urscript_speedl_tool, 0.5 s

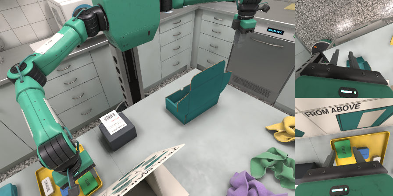R -275 587 225, 0 100 1, -77 0 -64, 58. L 400 404 769, 0 100 0, 6 0 -100, 32. Camera 625, -7 68 73, 100 10 0

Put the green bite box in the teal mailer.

speedl(in_tool([0.000, 0.001, 0.024, 0.00, 0.00, 0.00]), a=5) # right
rq_move(121) # right
speedl(in_tool([0.000, 0.000, 0.000, 0.00, 0.00, 0.00]), a=5) # left
rq_move(181) # left
